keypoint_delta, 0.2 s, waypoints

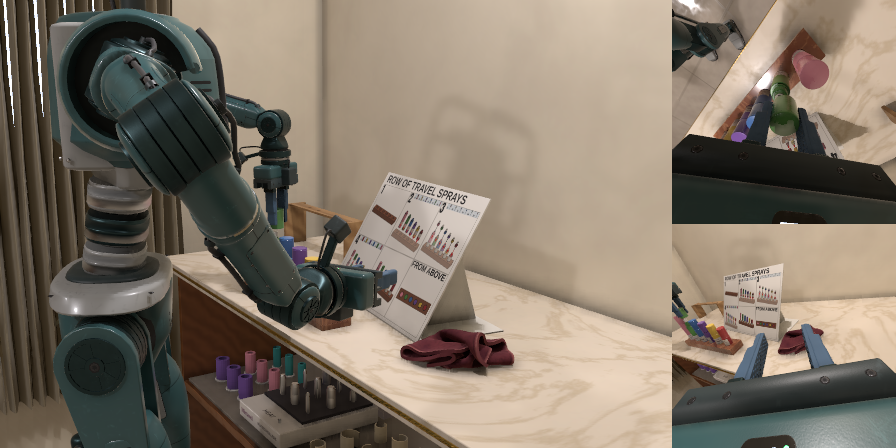R 54 288 1060, 54 8 84, 84 -1 -54, 45. L -130 319 1655, 2 100 -1, 48 -1 88, 31. Base. Camera 497, 0 20 98, 100 0 0

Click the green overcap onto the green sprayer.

R500500500 L496520494485500473515500527 B500500500
